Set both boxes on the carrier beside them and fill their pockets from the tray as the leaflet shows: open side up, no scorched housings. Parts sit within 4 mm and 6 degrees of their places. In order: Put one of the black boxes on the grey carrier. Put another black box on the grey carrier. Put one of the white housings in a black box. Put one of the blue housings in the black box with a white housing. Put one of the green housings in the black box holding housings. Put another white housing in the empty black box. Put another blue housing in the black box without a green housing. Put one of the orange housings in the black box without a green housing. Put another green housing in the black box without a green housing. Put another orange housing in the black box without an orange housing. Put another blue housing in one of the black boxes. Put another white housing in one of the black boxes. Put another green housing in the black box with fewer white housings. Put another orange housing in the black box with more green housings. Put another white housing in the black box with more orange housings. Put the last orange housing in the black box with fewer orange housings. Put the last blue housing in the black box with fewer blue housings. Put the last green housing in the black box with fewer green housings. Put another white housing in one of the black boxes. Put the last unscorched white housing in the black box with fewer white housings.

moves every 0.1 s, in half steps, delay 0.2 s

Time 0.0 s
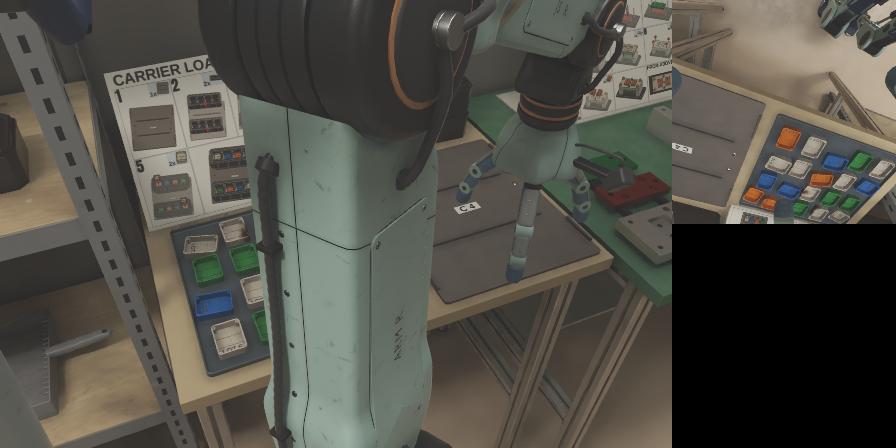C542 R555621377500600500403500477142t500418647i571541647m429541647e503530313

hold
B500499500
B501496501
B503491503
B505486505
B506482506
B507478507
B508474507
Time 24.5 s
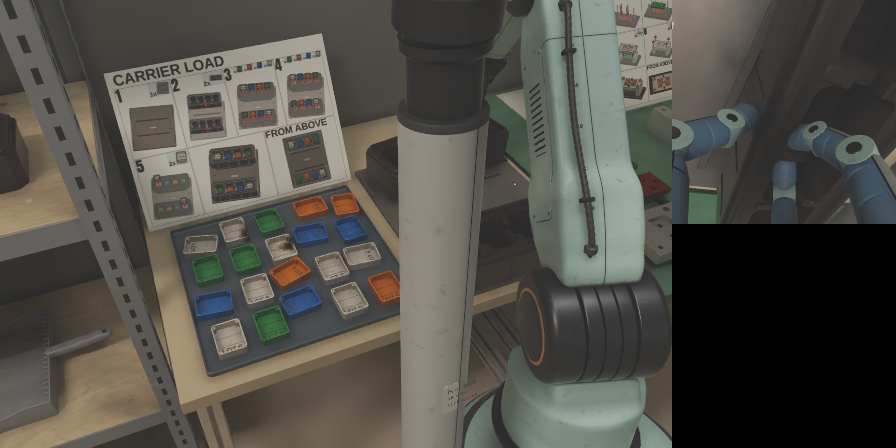C542 R553671487491597524468474591025t500471647i502507645m479513644e559554405

R489498497503516500500i483469477m522479485
R490500496500512500500
R494500497500508500500
Ri484469477m521480485
R500498500
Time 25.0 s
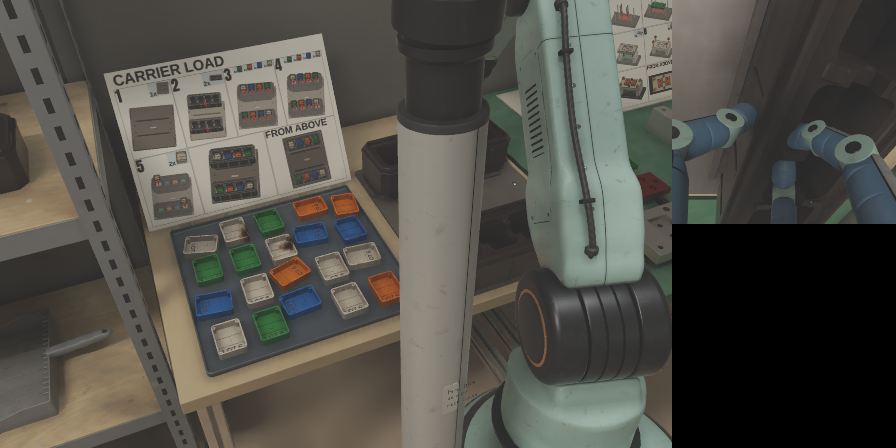C542 R551672486495597525479474594025t500471647i503506646m479512644e557554405

Rt500537479m520479485
hold
Ri485470478
R500500500
R501504501
R501506501m519478486
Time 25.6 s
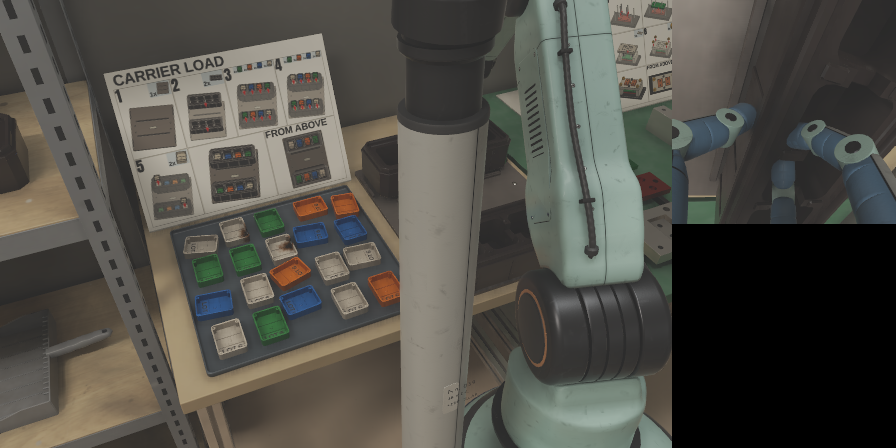C542 R551672486495597525480474595025t500471647i503506646m479512644e557554405

R500506500
R500504497
Ri486471479
hold
R500498500i486471480m518478486
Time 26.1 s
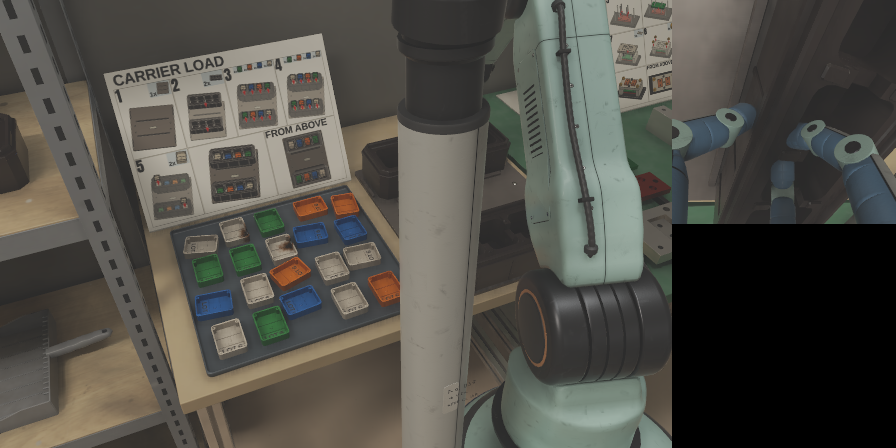C542 R551674486495597525480474595025t500471647i503506646m478511644e557555406

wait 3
Ri487471481m518477486
R501498499
R501500499
hold
hold
R500496500t500538478i487472482m517476486
R500494500
R500492500500498500500
R501494501500496500500
R503498500
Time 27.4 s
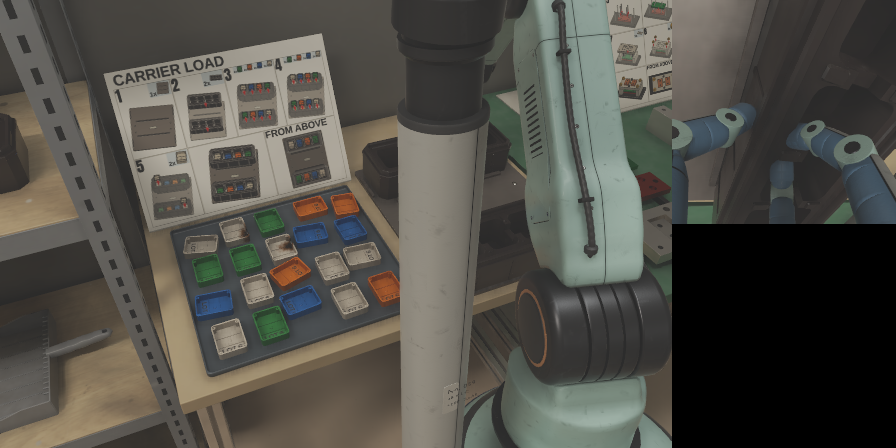C542 R551674486495597525480474594025t500471647i502506646m478511644e557555406

R503502500
R500502500
hold
hold
R500496500
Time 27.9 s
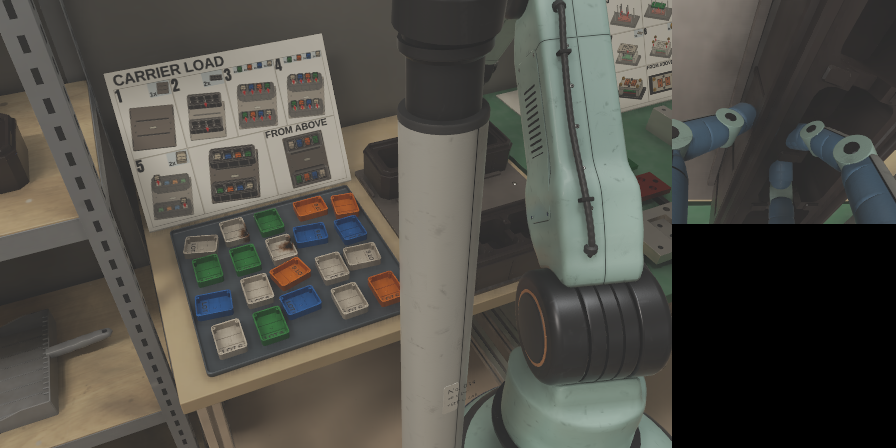C542 R551674486495597525478474594025t500470647i502506646m478510644e557555406

R500492500
R497492500501498501500
R497496500501496501500t500538477i489472482
R497500500
R500502500
hold
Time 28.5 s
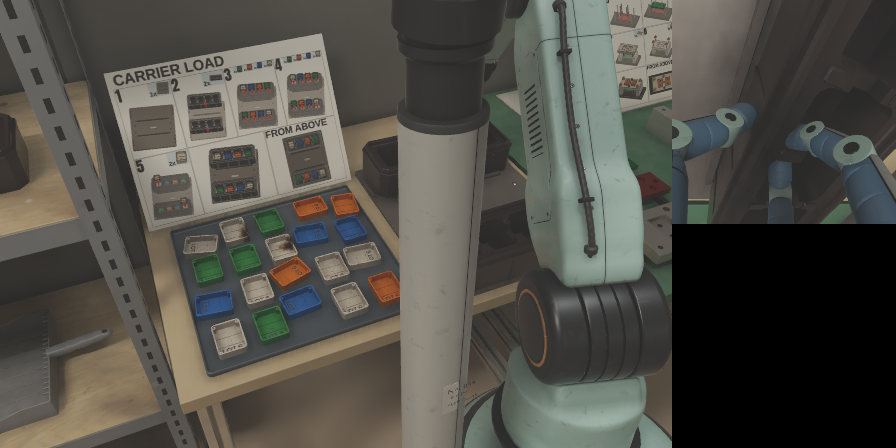C542 R551673486494597525477474594025t500470647i502506646m477510644e557555406

hold
R500498500
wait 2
R500496500
R500494500500498500500
R499494499500494500500i490472483m519478486
R499496499501492501500
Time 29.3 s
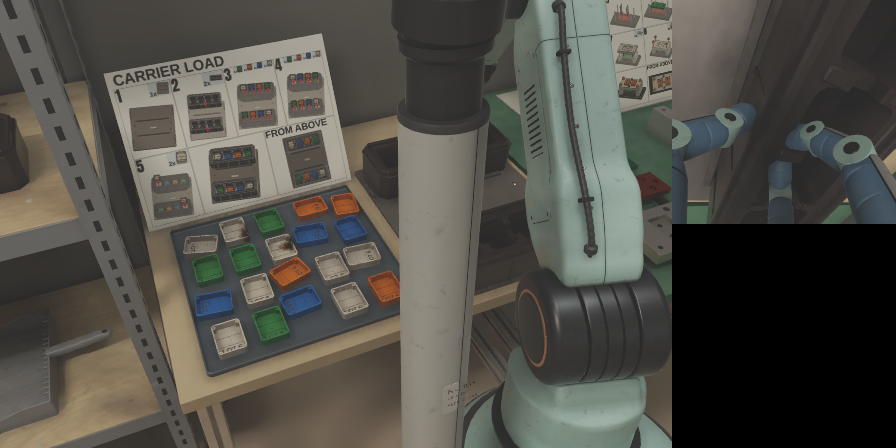C542 R551674487494597525477474594025t500470646i502506646m477509644e557555406

R499498499
R500502500
hold
R500500500
hold
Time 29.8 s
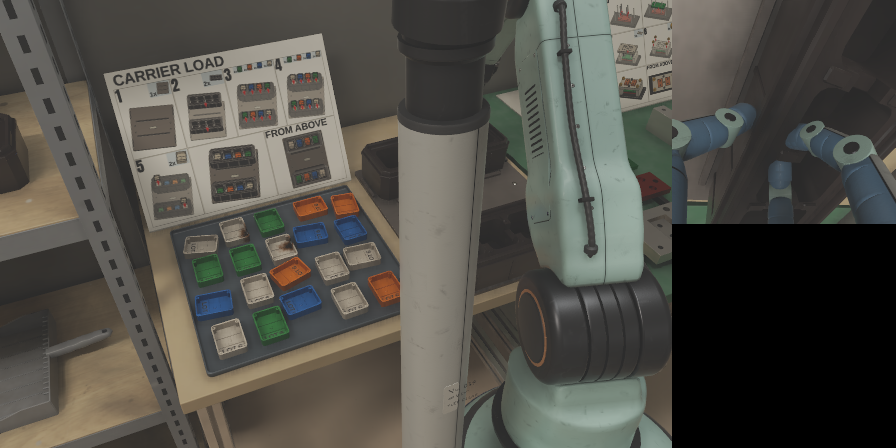C542 R550674487492597525473474593025t500470646i502506646m477509644e557555406

hold
R501500499
R501500499500502500500
hold
R500500497
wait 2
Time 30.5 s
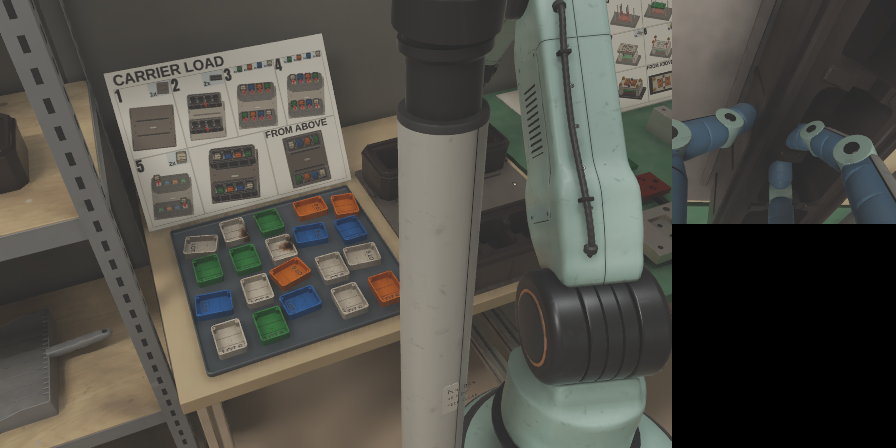C542 R551674486493597525474474593025t500471646i502506646m477510644e557555406

hold
R500498500
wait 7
R500500500500500500500t500529486i490481488m515485491
Rt500509497i497495497m504495498
Rt500499500i501501500m499500500
Rt500497500i503501500m497501500
Rt500495500i506502500m495502500
Rt500487500i527511500m487509502
Rt500487500i536515499m485511502
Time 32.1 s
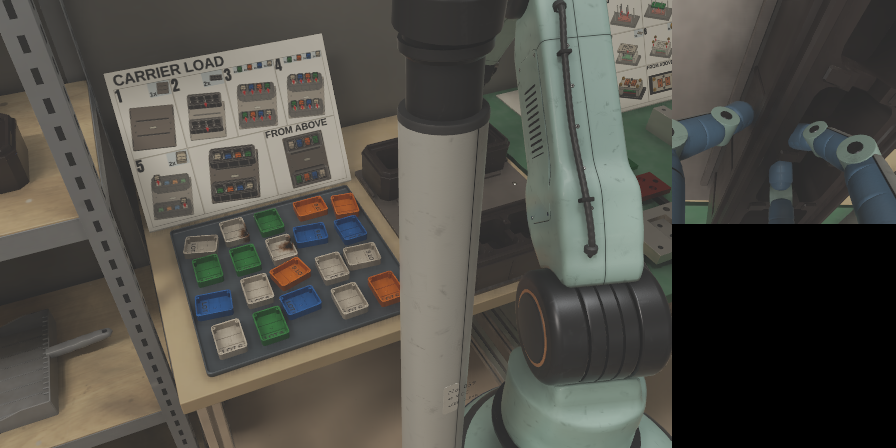C542 R551674486493597525474474593030t500467647i503508646m475511644e557555406

Rt500495500i525510500m491508501
Rt500504500i511504500m500502500
Rt500507500i500500501m505498500
hold
hold
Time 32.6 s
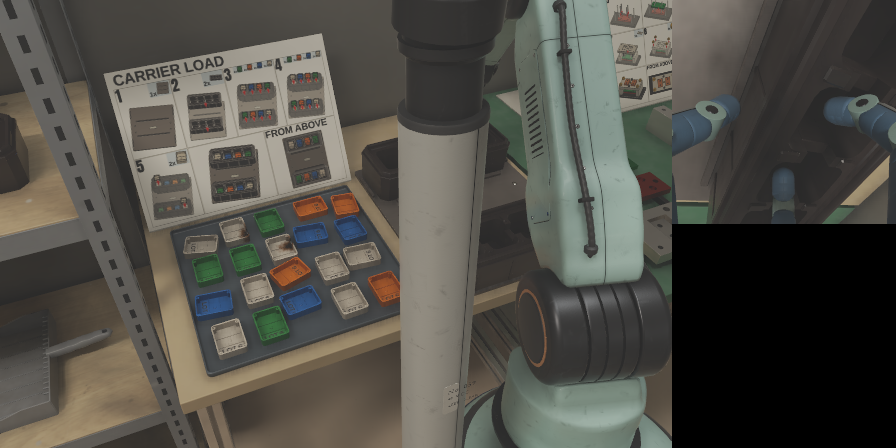C542 R551674486493597525474474593067t500458647i534520646m463521646e557555406

R500496500
R501484499
R500464497
R496434493
R485420481499502499500
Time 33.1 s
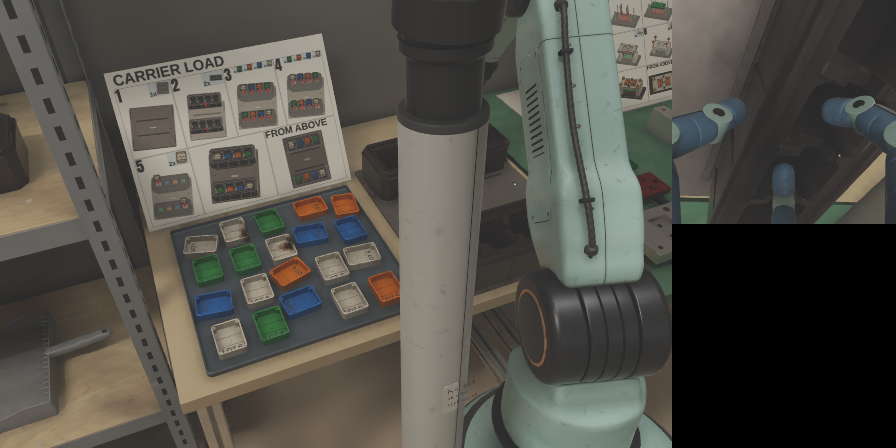C542 R551672486493597525474474593059t500463647i532519647m468518646e557554405

R463444446491502497500
R443480415484500496500
R431504401480500495500
R430512397479500493500
R431516395476500493500
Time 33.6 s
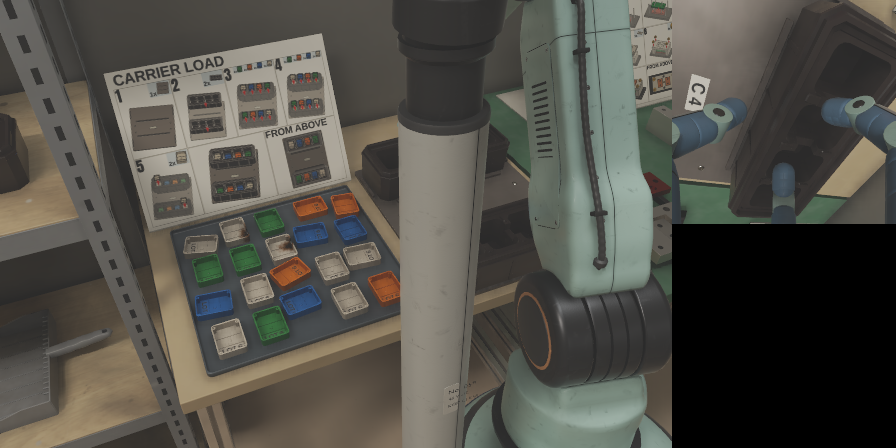C542 R542659472495598519474481595059t500463647i532519647m468518646e555545393

R433516397474500495500
R431516398474500495500
R430520400477500495500
R428530401477500495500
R436542411479500496500
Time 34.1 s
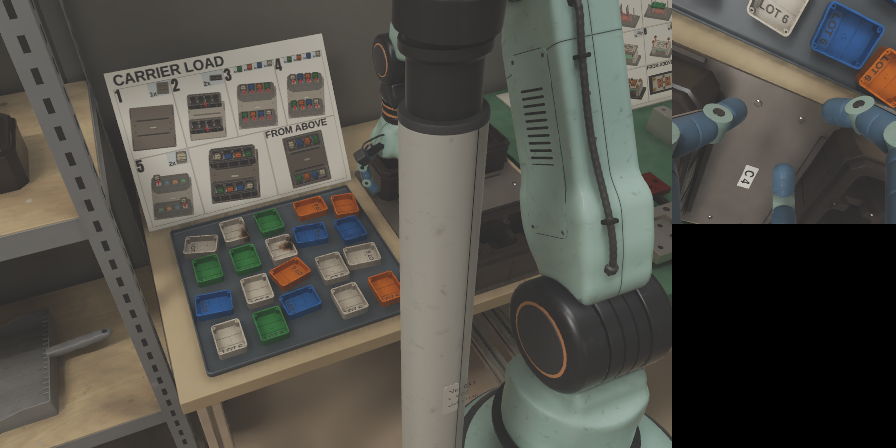C542 R525662447501600500473500596059t500463647i532519647m468518646e548542386

R455554435486500497500
R474560461
R488548483
R497532494
hold
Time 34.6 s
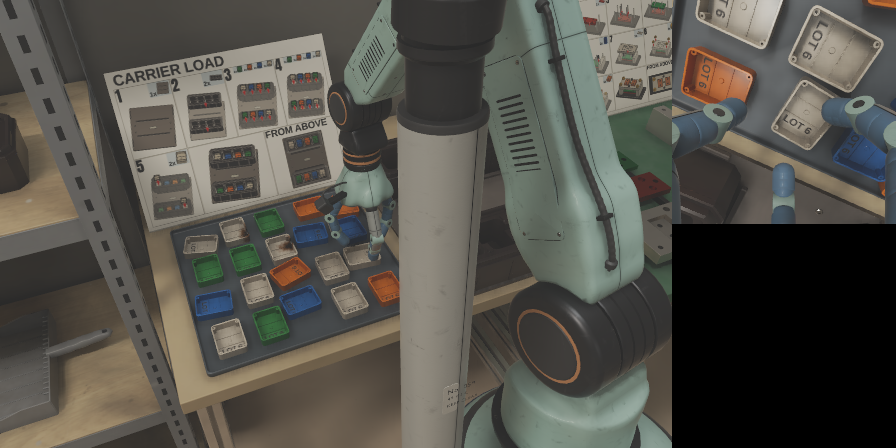C542 R511675426505599487474514595059t500463647i532519647m468518646e539546387

R500506500
hold
hold
Rt500507500i494496500m506497500
Rt500512500i490493500m510495500
Rt500512500i490493500m510494500
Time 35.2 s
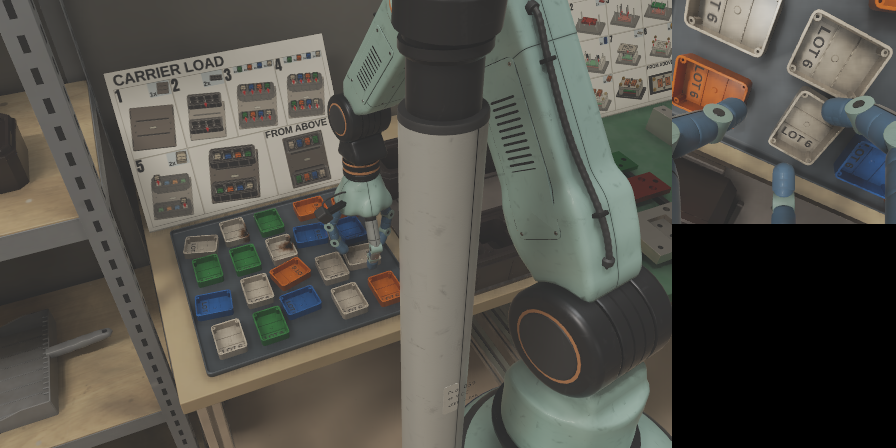C542 R511678426504599486474514595059t500463647i532519647m468518646e537547390

Rt500512500i489494500m510494500
Rt500501500i498499500m502499500
Rt500510496i488493494m512493495
Rt500504500i496497500m504498500
Ri497498501
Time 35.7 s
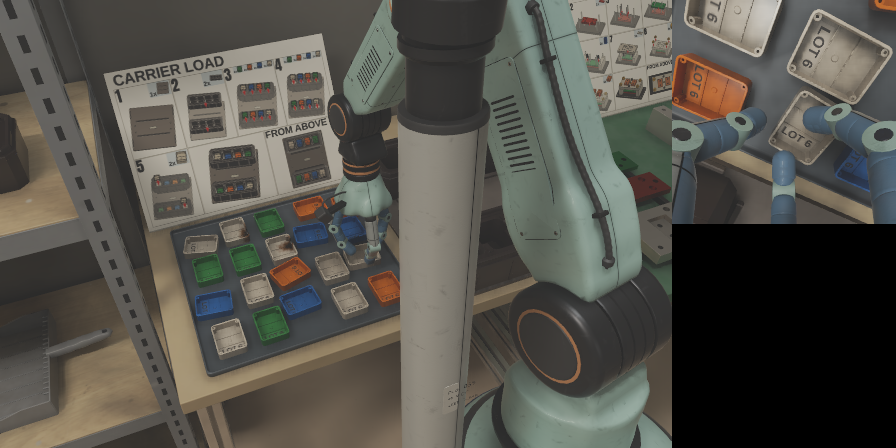C542 R511678426504599486474514595032t500477647i521512647m479512646e537547390

Rt500498501i502501501m499501501
Rt500512495i485492492m515491493
R500502500t500500501i499500500m501500500
R500516500t500498501i502501502m498501502
R500528500t500494503
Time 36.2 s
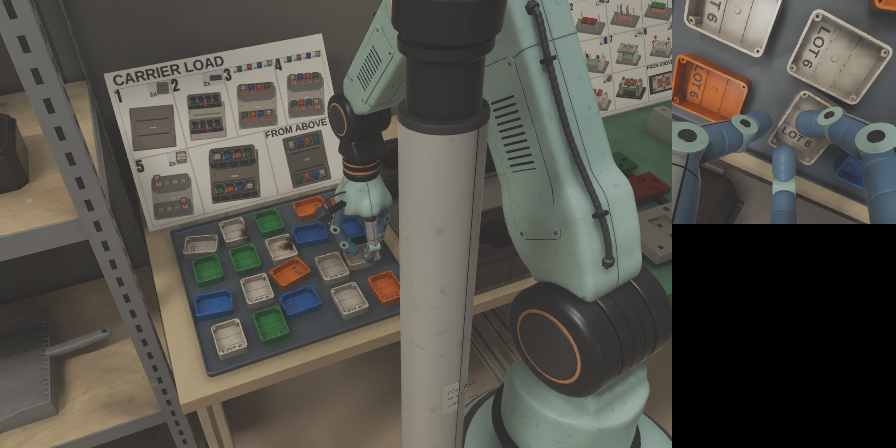C542 R511678426504599486474514595017t500483645i514508645m486508645e537547390

R500530500i504502502
R500524500
R500514500
hold
hold
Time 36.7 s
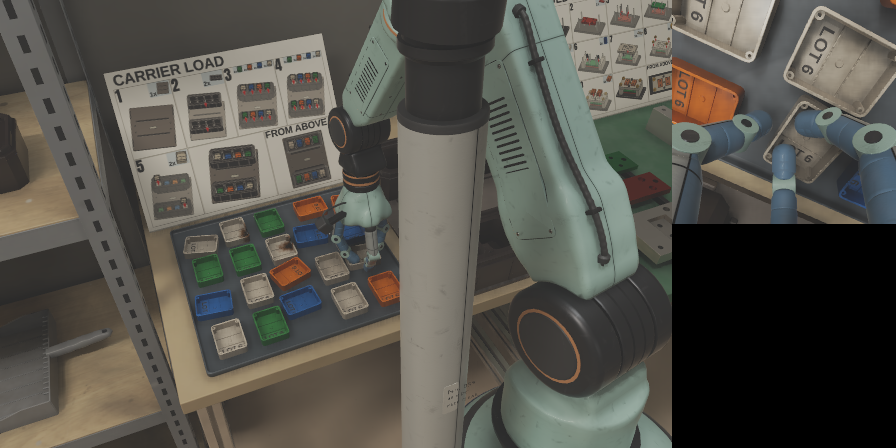C542 R511684426504599486474514595019t500482647i515508646m485509646e535550393

Ri503502501m497501501
Rt500502500i502501501m498500501
Rt500506500i498498501m502498501
Rm503498501
Rt500506500i501501501
Rt500506500m499501500
Rt500501499i498499499m502499499
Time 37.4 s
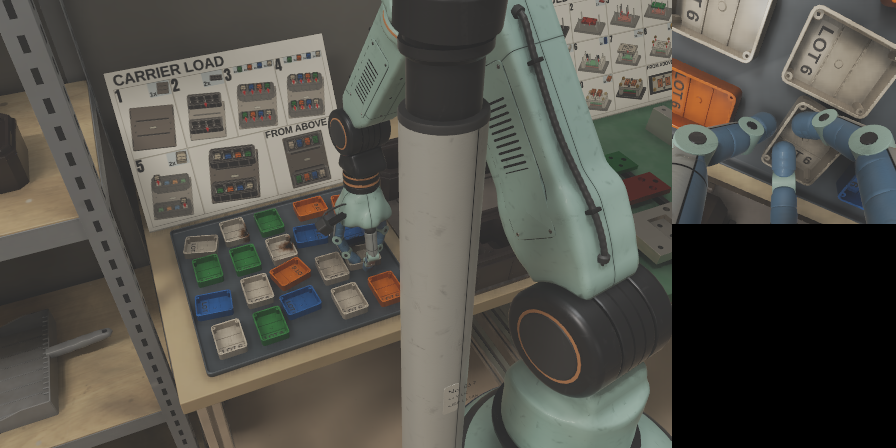C542 R511684426504599487474514595013t500486647i513507647m487507647e535551393

Rt500509495i486492493m513492493
Rt500517489i476486485m523486485
Rt500523485i470483477m530483477
hold
Ri471486478
R500494500t500520487
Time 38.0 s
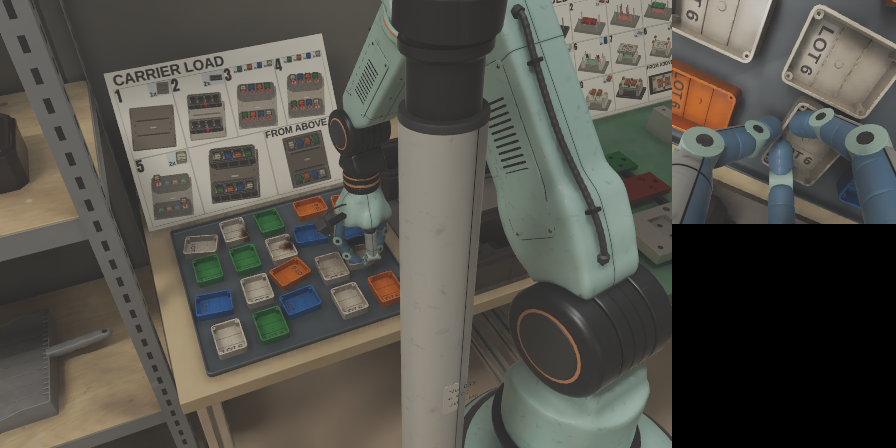C542 R511684426504599487474514595009t500490646i513505647m487504647e535551393

R500482500497500500500
R500472500
R499468501t500513492i477490485m523490485
R499476499t500513493i478490486m522490486
R499488499
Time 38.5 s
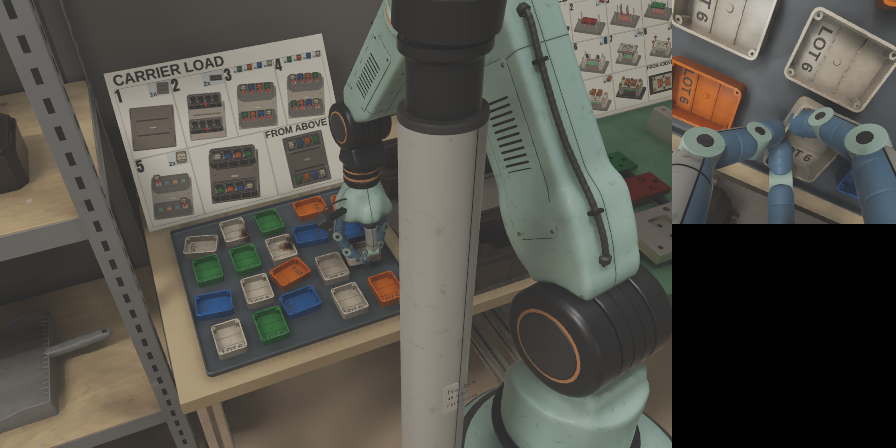C542 R511682426504599486473514595008t500492645i513505647m487504647e536549391

R500498500
hold
hold
R501490501t500511494i480491488m520491488
R504476504500502500500t500510494i482492489m518492489
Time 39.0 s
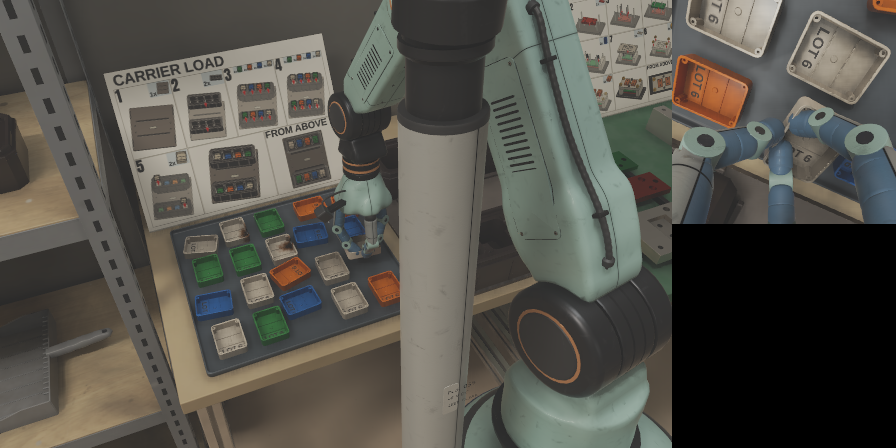C542 R511678426504599486474515595008t500492645i513505647m487504647e537547390

R520462522503510500500t500509495i483493490m517493490
R542448546503520500500t500508496i484493491m516494491
R565450562506534500500i485494492
R584462572510550501500t500507496m515494492
R596476567511560500500t500509495i484493491m516493491
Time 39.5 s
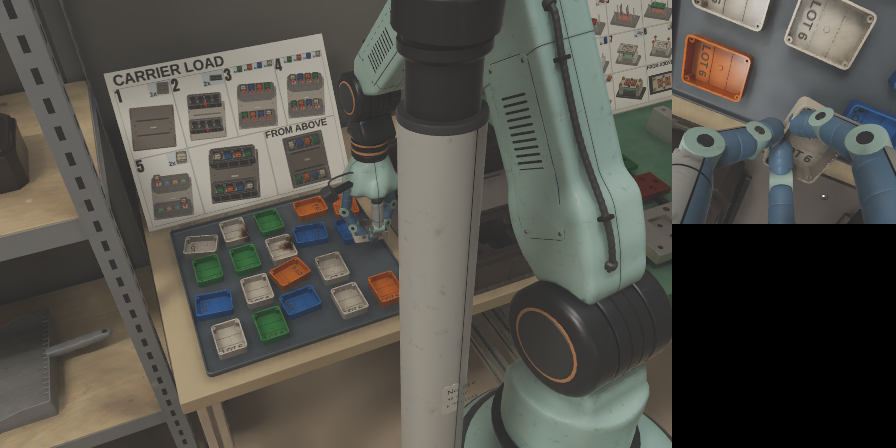C542 R515670431503599487481513597008t500491645i513505647m487505647e542544387

R602482561514562497500t500510495i482492490m518492490
R607490556513562495500t500511494i481492489m519492489
R613496550511564494500
R614500546511562491500
R615502541511562491500
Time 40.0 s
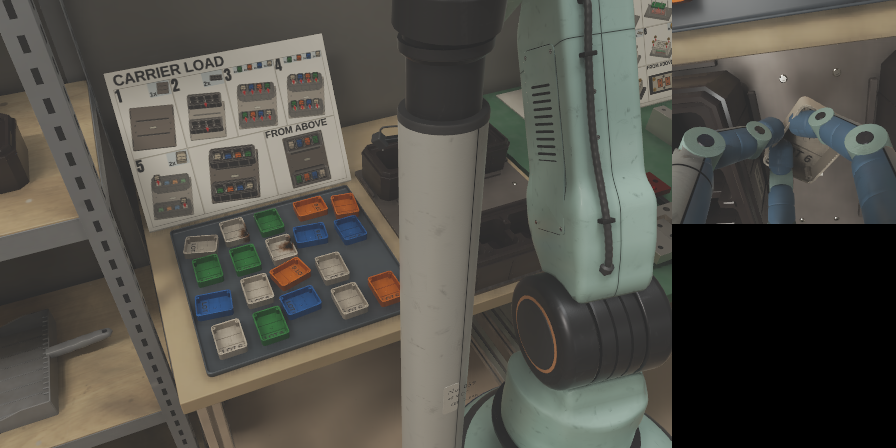C542 R541663449498600497533504594008t500492645i513505647m487505647e553542387

R616502520510562490500
R617502493508562489500
R607500464508558489500
R593498437507552490500
R578502430504536490500
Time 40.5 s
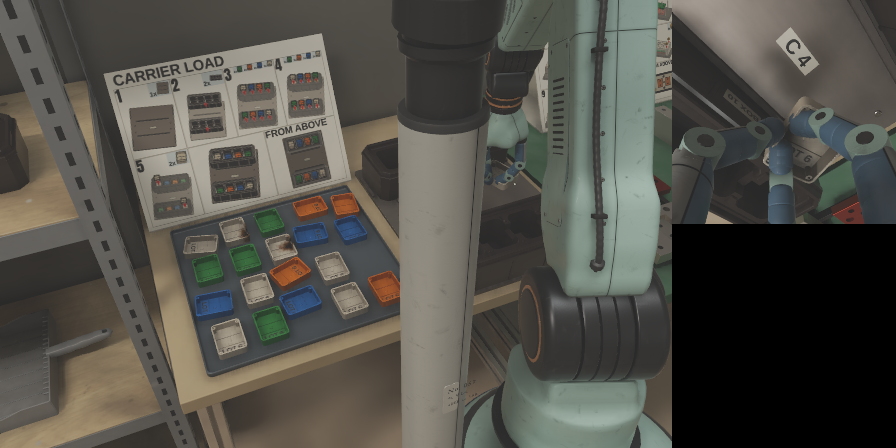C542 R572663456506600504580493560008t500492645i513505647m487505647e562542389

R562510438501518493500
R540516458500506497500
R521520475t500508496i484493491m516493491
R508516489t500507496i485494492m515494492
Rt500506497i486495493m514495493
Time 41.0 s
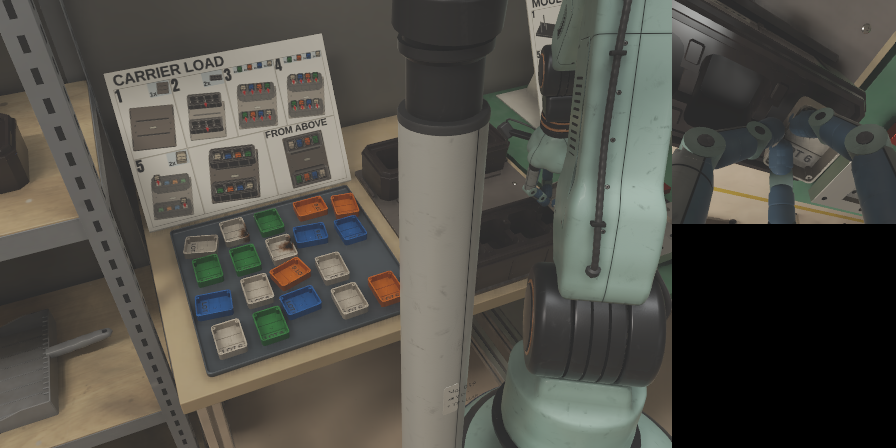C542 R592665441513599505593486535008t500492645i513505647m487505647e567538381

hold
hold
R500516500
R500530500
R501532499
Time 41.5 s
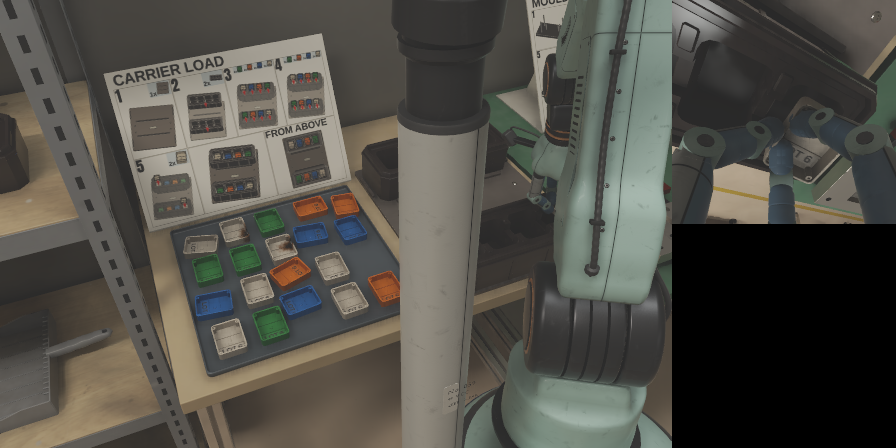C542 R593666440513599505593486535009t500491645i513505647m487505647e567539382

R501524499
R501514499
hold
hold
Rt500507496i486494492m514494492
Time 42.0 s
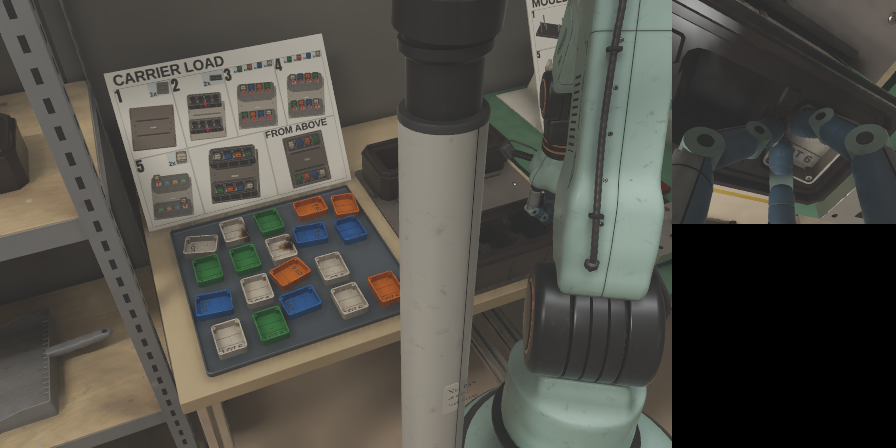C542 R593673439513599505592486535009t500491645i513505647m487505647e569541387

Rt500503497i489496494m511496494
Rt500497500i496500498m504501498
Rt500492502i501503500m499504500
Rt500492502i502504500m498504500
Rt500492502i502504500m497504500
Rt500493502i502502500m498502500
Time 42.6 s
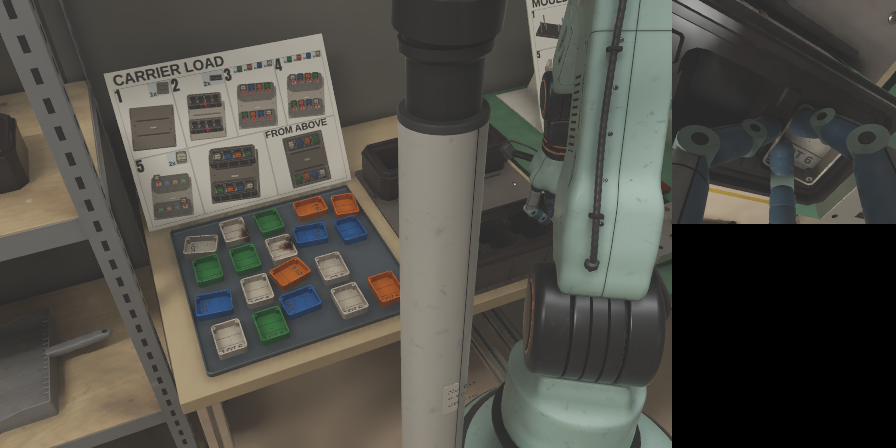C542 R593673439513599505592486535012t500488645i513507647m487507647e569541387

Rt500493502i501500500m499501500
R500500500
R500488500t500494502m500499500
R494474500
R469458489500498500500t500501500
R439454477499494501500t500503499
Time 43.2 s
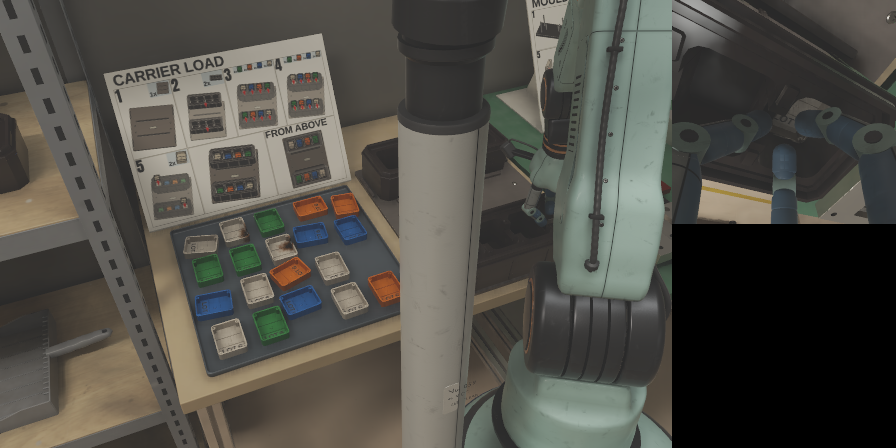C542 R594672439513599505592486535021t500480647i516509647m485509647e568541386

R412468465497480503500
R396488458497464506500t500502499
R390500459495450509500
R390504459493444510500t500501500
R390506459492442509500
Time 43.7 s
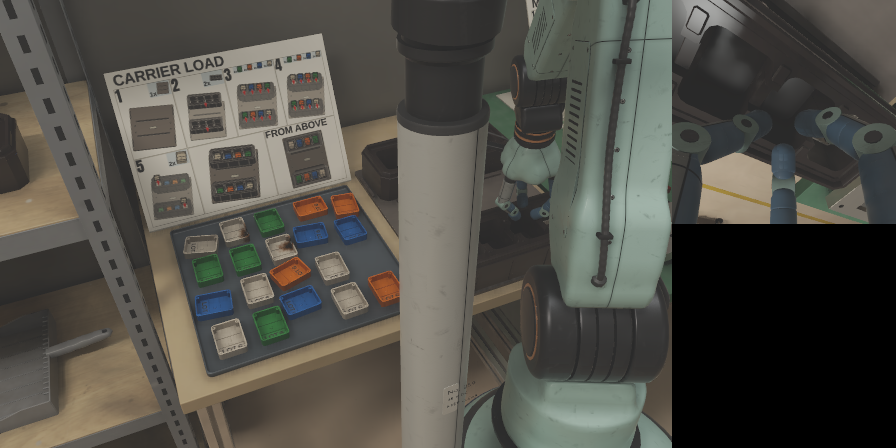C542 R576663433511599506586488549020t500482647i516509647m485508647e562535373

R389506460492440509500
R387506461489440509500
R386506463487440507500
R382506464489440506500
R380508463489440506500
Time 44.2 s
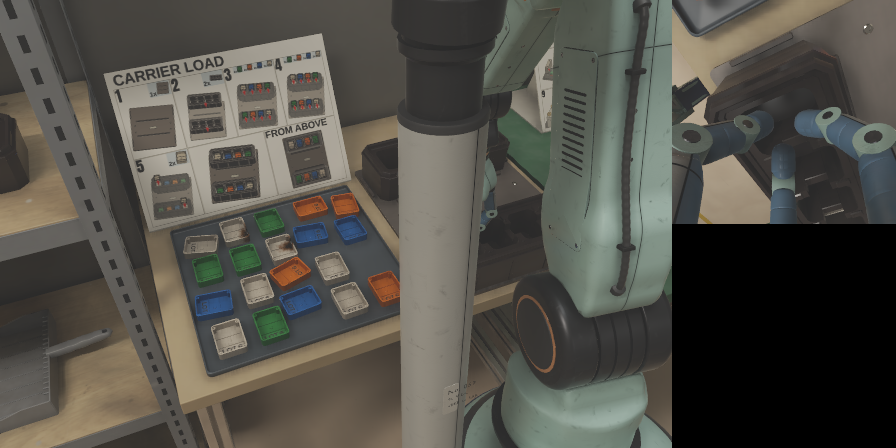C542 R546664422502600502550497587019t500483647i516509647m485508647e556534368

R380508460487440505500
R385506459489440503500
R386506457489440503500
R390508459487444502500
R390514459489450500500
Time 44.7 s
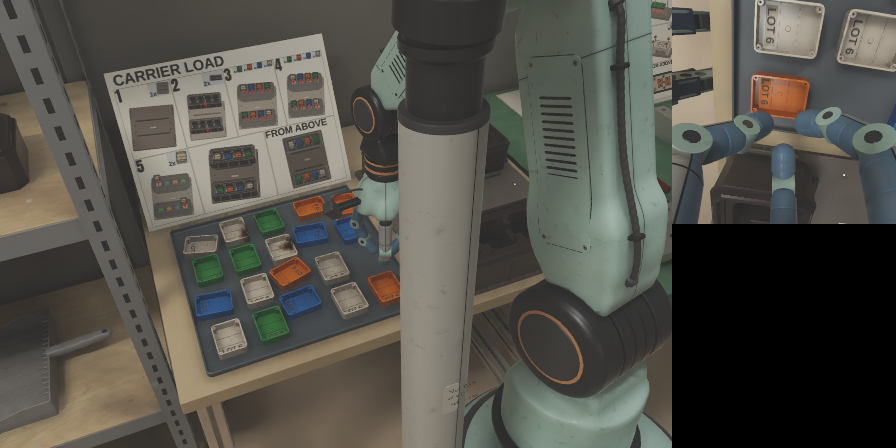C542 R514666412502600493496507600019t500483647i516509647m485508647e547536372

R396522461492460500500
R423538471494476500500
R451550481
R477544492
R493530496
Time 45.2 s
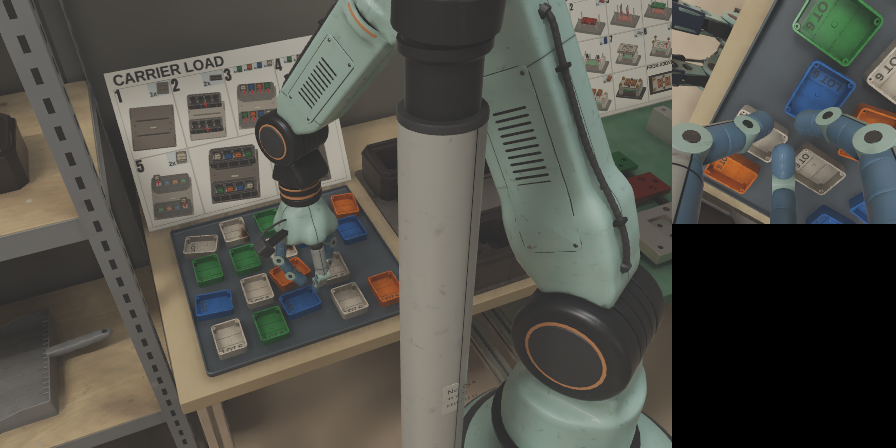C542 R489670402507599487459514590019t500483647i516509647m485508647e530543377

R499514499
hold
hold
R500516500t500499500i500501500m499501500
R501532499
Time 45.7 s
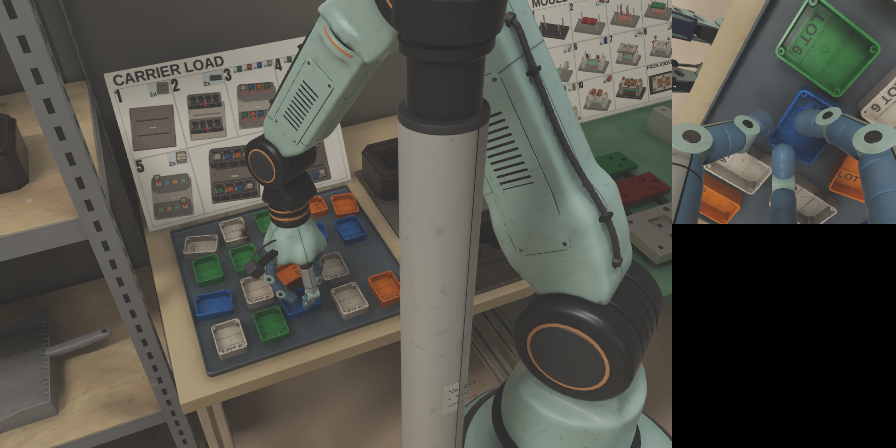C542 R485678400507599486458515589019t500483647i516509647m485508647e525547379

R501532499
R501524499
R501514501
hold
R500504500500498500500i502500501
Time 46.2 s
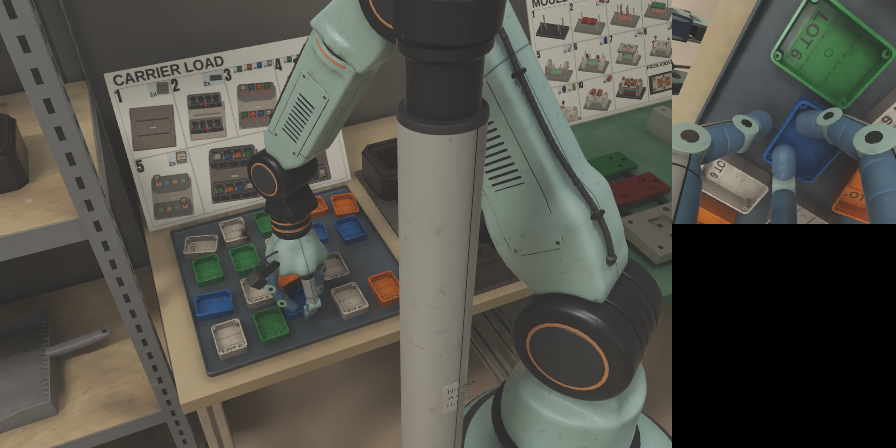C542 R485684400506599486458515589020t500482647i515509646m485509646e522550382

hold
Rt500505500i498498501m501499502
Ri497498501m502499501
Rt500505500i497497500m502498501
Rt500505500i501500500m499501500
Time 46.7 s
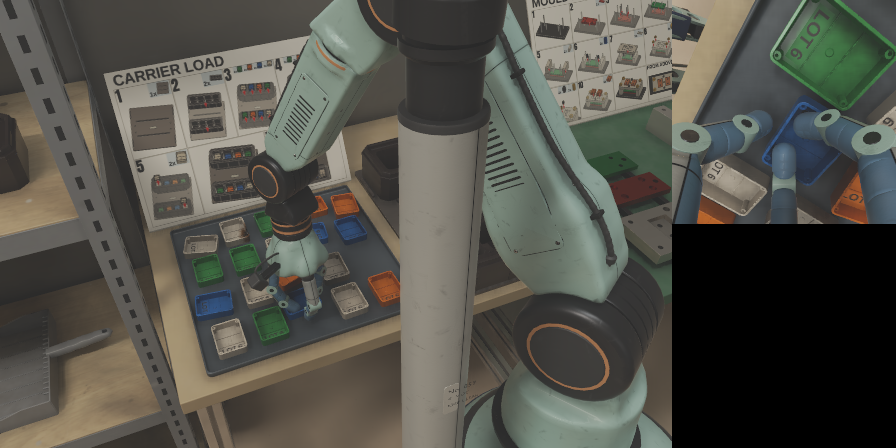C542 R485684400506599487457515589017t500483647i514509646m486508646e522550382

Rt500505500
Rt500504498i494497497m506497497
Rt500511493i483490490m517491490
Rt500519488i473484482m526485482
Rt500522486i470483478m530483478
hold
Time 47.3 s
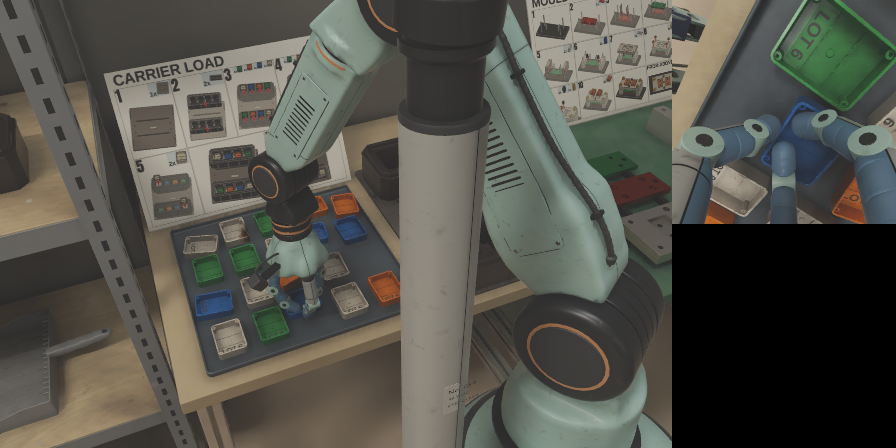C542 R485684400506599487457515589012t500489646i513507647m487507647e522550382

R500500500t500520487
R500488500
R500476500
R501472501
R501472501
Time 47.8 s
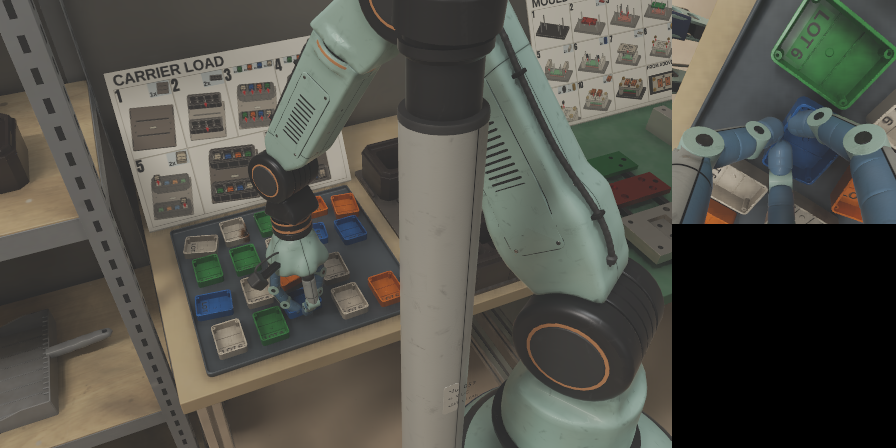C542 R485684400506599487457514589009t500491645i513504647m487504646e523549381

R500482500
hold
hold
hold
R504486504t500516490i473488481m527488481
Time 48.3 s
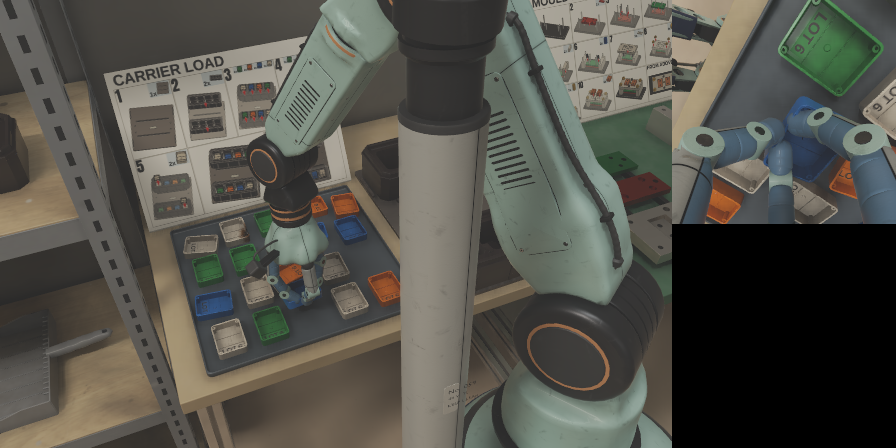C542 R485678400506599487457515589008t500492645i513504647m487504647e525547379

R510472513t500514492i475489484m524489484
R535462536501492501500t500513492i477490485m523490485
R558460561504482501500t500512493i478491486m522490486
R577468579506470503500t500511494i479491487m521491487
R583478587507460504500m520491488
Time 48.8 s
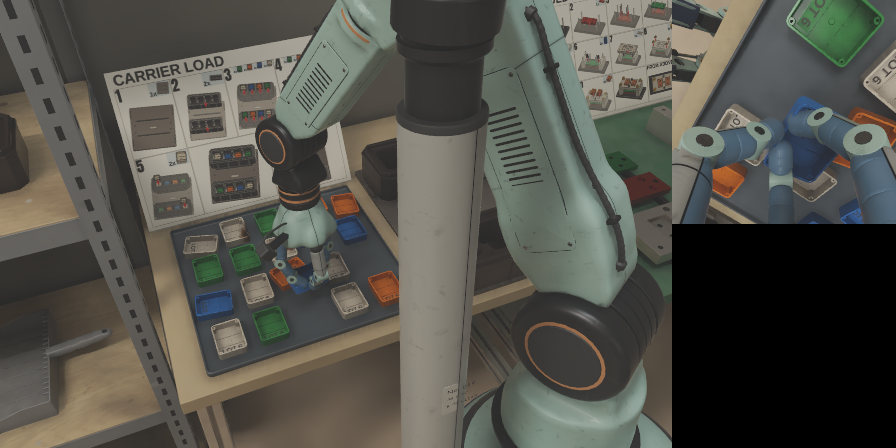C542 R490672406506599488453514587008t500492645i513504647m487505647e530544378

R584482589507454504500t500510494i480492488
R587482589507450504500m519492488
R590484589509448505500
R591486587507450507500i481492489m519492489
R597488581507450507500t500510495
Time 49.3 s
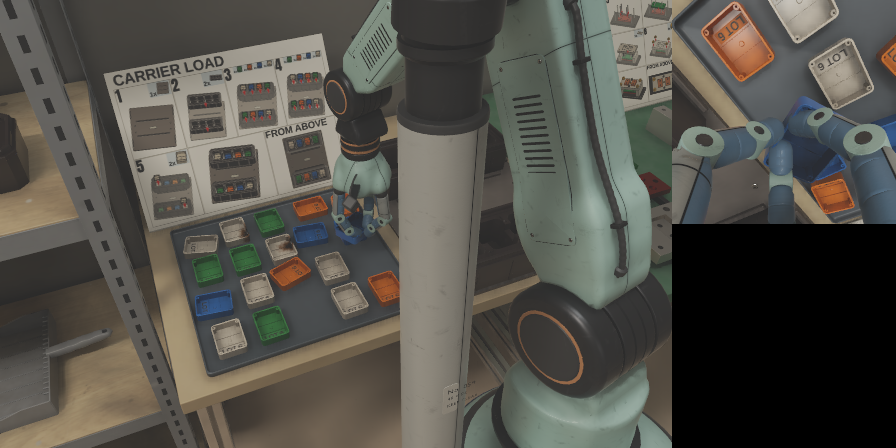C542 R513666429504600495423506563008t500491645i513504647m487505647e542541380

R601492574506450506500
R609494565504450507500
R613498555503450508500
R616498547503450508500
R617498537503450508500
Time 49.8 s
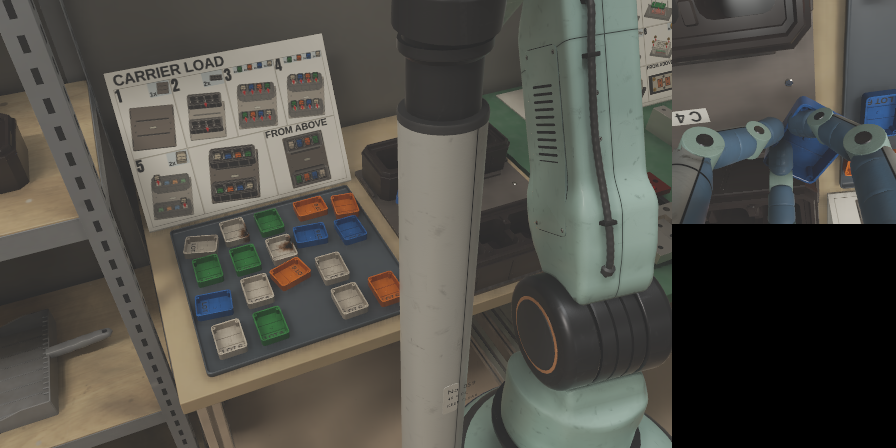C542 R540663449497600500403497522008t500491645i513504647m487505647e552541385

R618498516502450507500
R620500490499452507500
R611502459499458507500
R598504436500468506500
R576508432500480503500
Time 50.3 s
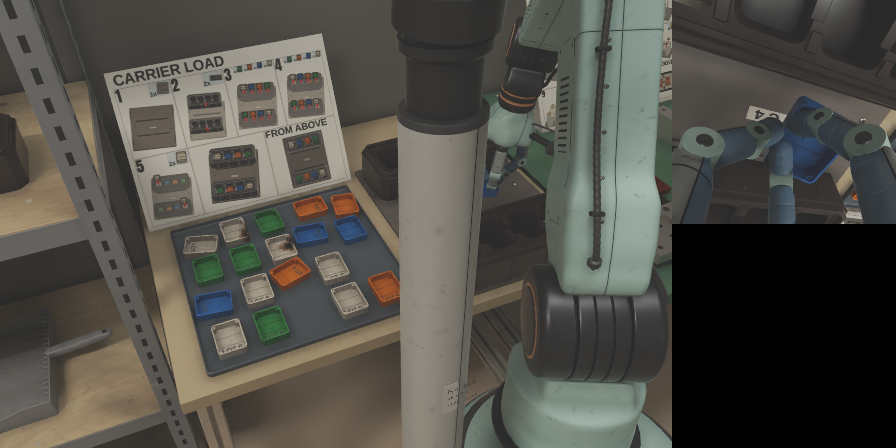C542 R571663452488599497403488477008t500491645i513504647m487505647e565543390

R555514442
R535520464
R517518483
R506512494
R501504499500498497500
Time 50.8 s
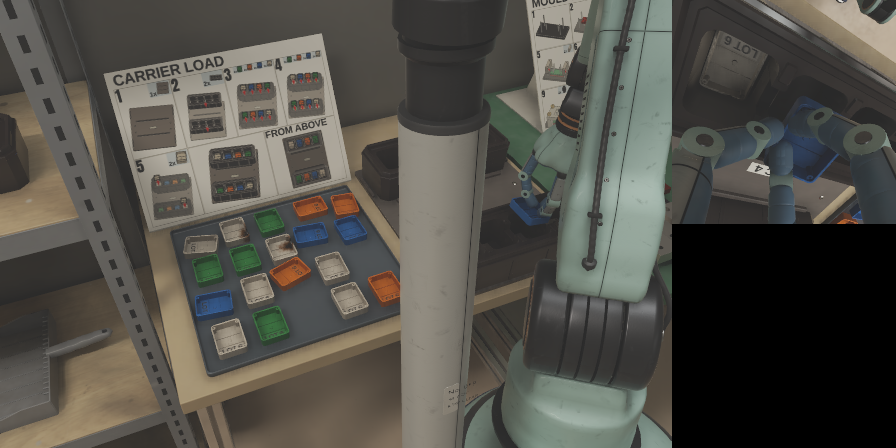C542 R587665439486599496407485465008t500491645i513504647m487505647e572541386

hold
hold
R499514499
R500528497
R500530497
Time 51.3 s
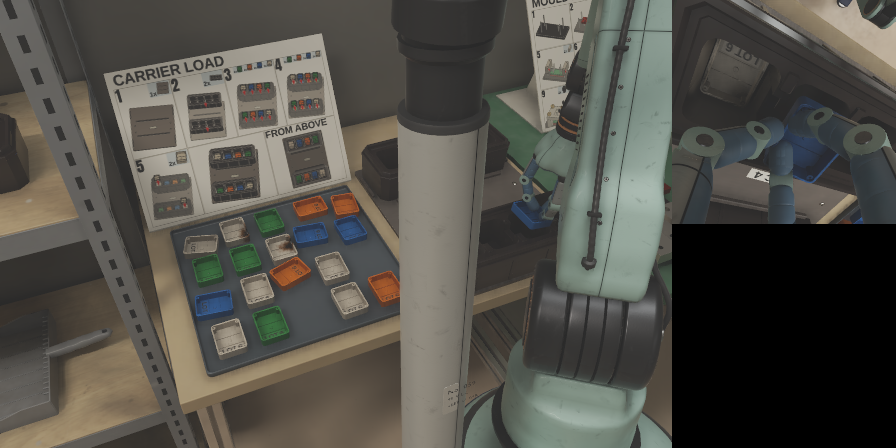C542 R588667438487599495408486465008t500491645i513504647m487505647e572541386

R499522499
R499514499
hold
hold
hold
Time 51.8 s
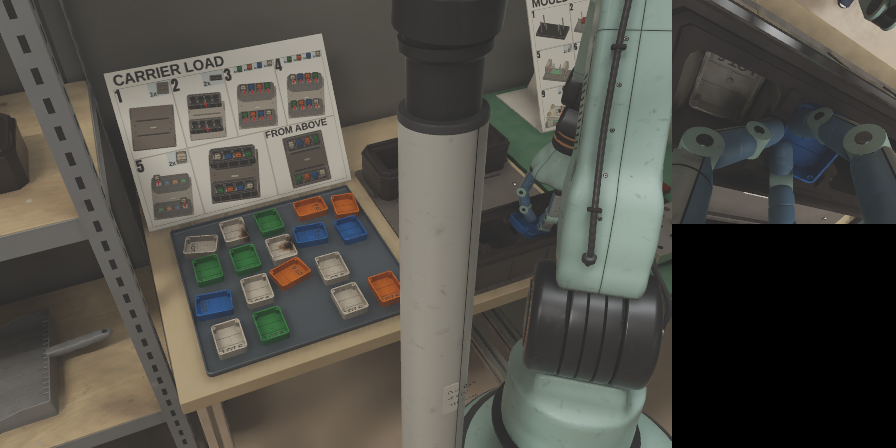C542 R588673437487599495407486465008t500491645i513504647m487505647e573543390

Rt500508495i483494490m517493490
Rt500502498i490498495m510497495
Rt500494501i499503499m501502499
Rt500492502i502504500m498504500
Rt500492502i502505500m498504500
Rt500493501i502504500m498504500
